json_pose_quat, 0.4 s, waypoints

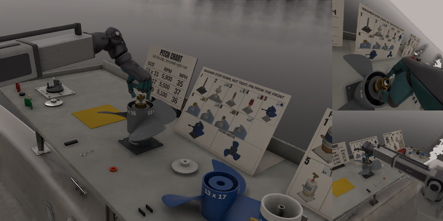R 747 -194 1025, 0 1 -100, 27 -96 -1, 19, tips 16 21 121, 15 75 122, 7 33 79, -8 30 72, -18 31 64. Base. Camera -207 -883 1470, 79 48 -39, 53 -85 4
{"arm": {"position": [0.747, -0.194, 1.025], "rotation": [0.006, -0.990, -0.138, -0.002], "gripper": 0.019, "thumb": [0.016, 0.021, 0.121], "index": [0.015, 0.075, 0.122], "middle": [0.007, 0.033, 0.079], "ring": [-0.008, 0.030, 0.072], "little": [-0.018, 0.031, 0.064]}, "base": [0.000, 0.000, 0.000]}

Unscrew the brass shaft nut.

{"arm": {"position": [0.747, -0.193, 1.024], "rotation": [0.000, -0.965, 0.262, 0.003], "gripper": 0.016, "thumb": [0.015, 0.022, 0.122], "index": [0.015, 0.073, 0.123], "middle": [0.007, 0.035, 0.083], "ring": [-0.008, 0.031, 0.078], "little": [-0.018, 0.033, 0.069]}}
